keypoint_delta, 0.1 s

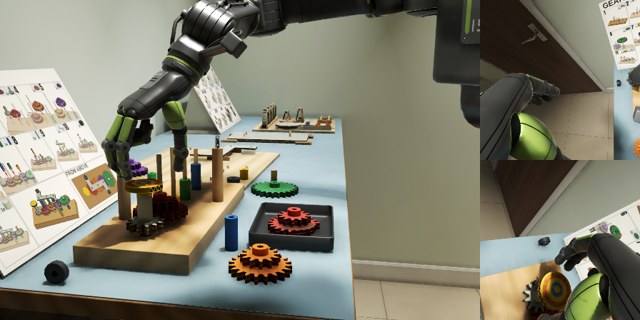R -126 153 695, 0 100 0, -84 0 -54, 66, tips 15 6 124, 24 87 125, 6 87 125, -10 41 65, -22 40 58. L 32 -164 589, 0 100 0, 93 0 36, 96, tips 15 12 123, 21 -106 124, 4 -106 125, -13 -107 122, -28 -104 102. Base. Camera 1108, 0 20 98, 100 0 0

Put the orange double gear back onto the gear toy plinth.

R540494486506501496492501502t500500500i500501500m500501500r500499500l501500501 L500500500 B500500500
